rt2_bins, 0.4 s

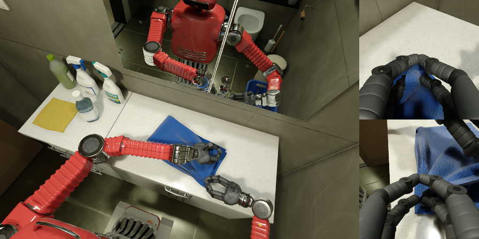R 462 -320 58, 19 90 -40, 96 -25 -10, 0, tips 18 -4 147, 18 6 148, -18 10 149, -18 -7 148. L 599 -322 91, 45 -69 -56, -83 -55 1, 0, tips 19 4 147, 18 -6 148, -18 -8 148, -18 8 148. Camera 257 -206 922, 48 11 -87, 32 -95 5

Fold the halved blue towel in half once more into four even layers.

0 128 128 127 128 128 128 246 128 114 132 128 146 134 128 144 133 128 111 133 128 128 128 128 128 128 255 128 128 128 128 128 128 128 128 128 128 128 128
